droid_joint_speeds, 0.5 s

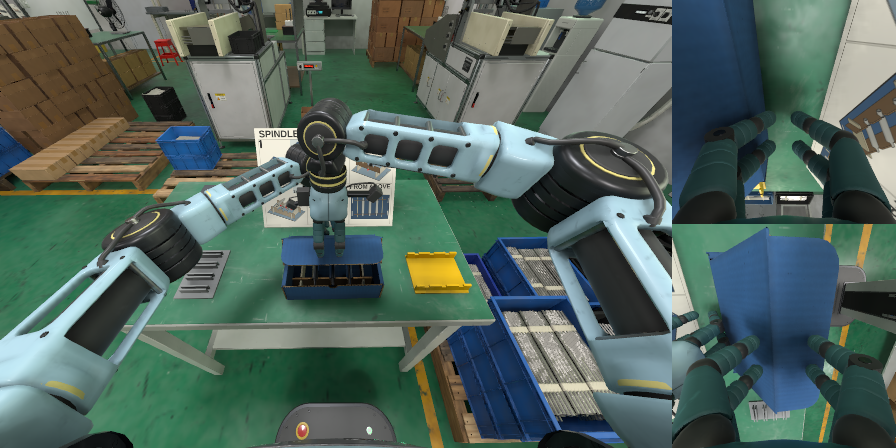R joints 101 14 -90 90 -75 94 75, 425 12 194, -7 0 -100, -100 -2 7, 49, tips 19 -33 131, 19 33 131, -19 33 131, -19 -33 131. L joints 76 13 -76 62 -98 82 48, 569 9 73, 1 -26 -97, 100 2 0, 14, tips 18 14 131, 19 -16 131, -19 -17 131, -19 17 131. Torso joints 652. Base. Head 0 47. Camera 135 0 551, 68 0 -73, 0 -100 0

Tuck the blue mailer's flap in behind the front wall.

[0.04, 0.09, -0.09, 0.40, -0.29, -0.18, 0.30, 0.56, 0.000, 0.000, 0.000, 0.000, 0.000, 0.000, 0.000, 0.000, 0.000, 0.000, 0.000, 0.000, -0.01, 0.01, 0.00, 0.02, 0.00, 0.00, 0.01, 1.00, 0.000, -0.017, 0.000, 0.000, 0.017, 0.000, 0.000, 0.014, 0.000, 0.000, -0.014, 0.000, 0.000, 0.000, 0.000, 0.000, 0.00, 0.00]
